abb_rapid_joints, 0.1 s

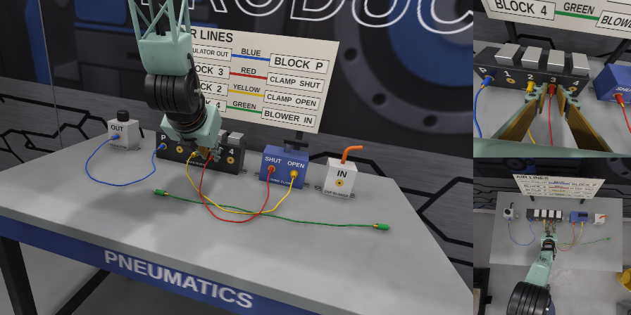R joints 11 55 110 -16 -34 6, 994 -140 932, 75 0 -66, 0 -100 0, 27. Torso joints 228. Camera 271 -383 1241, 90 20 -38, 26 -96 11
MoveAbsJ [11.2,54.5,110.1,-15.5,-33.8,5.7], vmax, fine, tool0;
g_MoveTo 26.8;
Set_torso [227.8];

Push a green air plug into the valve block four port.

MoveAbsJ [11.3,53.3,111.6,-15.5,-34.1,5.6], vmax, fine, tool0;
